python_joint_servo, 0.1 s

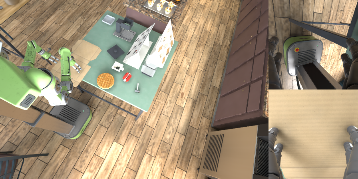R joints -34 -6 43 69 131 133 74, 428 36 776, 1 0 -100, -2 100 0, 126, tips 19 -74 147, 18 73 147, -18 73 147, -18 -74 146. L joints 32 -19 50 58 163 128 -159, 405 260 718, 5 -53 -85, 8 -84 53, 126, tips 18 72 147, 18 -74 147, -18 -74 147, -18 70 148. Torso joints 674. Base. Camera -22 -723 2064, 38 7 -92, 43 -89 11
right.servo_j([-0.590, -0.107, 0.751, 1.200, 2.288, 2.319, 1.290])
right.gripper.move(0.126)
right.move_thumb(0.019, -0.074, 0.147)
right.move_index(0.018, 0.073, 0.147)
right.move_middle(-0.018, 0.073, 0.147)
right.move_ring(-0.018, -0.074, 0.146)
left.servo_j([0.558, -0.334, 0.865, 1.019, 2.850, 2.236, -2.778])
left.gripper.move(0.126)
left.move_thumb(0.018, 0.072, 0.147)
left.move_index(0.018, -0.074, 0.147)
left.move_middle(-0.018, -0.074, 0.147)
left.move_ring(-0.018, 0.070, 0.148)
torso.move(0.674)
base.move(0.000, 0.000, 0.000)

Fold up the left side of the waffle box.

right.servo_j([-0.592, -0.105, 0.744, 1.196, 2.291, 2.313, 1.295])
right.move_thumb(0.019, -0.073, 0.147)
right.move_index(0.018, 0.074, 0.147)
right.move_middle(-0.018, 0.074, 0.146)
right.move_ring(-0.018, -0.074, 0.147)
left.servo_j([0.557, -0.342, 0.884, 1.026, 2.837, 2.263, -2.784])
left.move_thumb(0.018, 0.075, 0.146)
left.move_ring(-0.018, 0.078, 0.145)
